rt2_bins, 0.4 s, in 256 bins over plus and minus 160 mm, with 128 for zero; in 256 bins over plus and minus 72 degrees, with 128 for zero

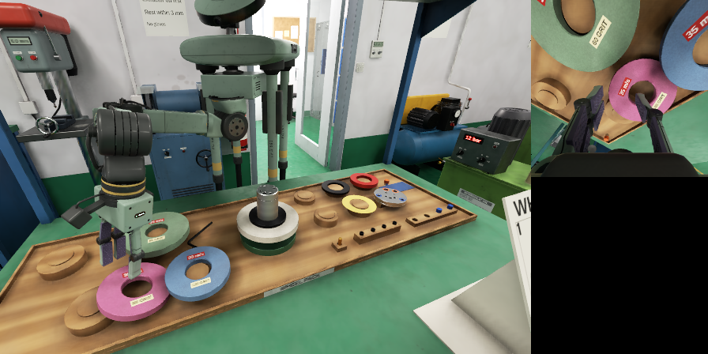R 819 37 75, 17 -18 -97, 24 96 -14, 52. Base. Camera 1062 393 418, -85 -26 -45, -28 96 -1

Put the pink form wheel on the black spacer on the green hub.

0 131 124 113 129 128 128 230 128 128 128
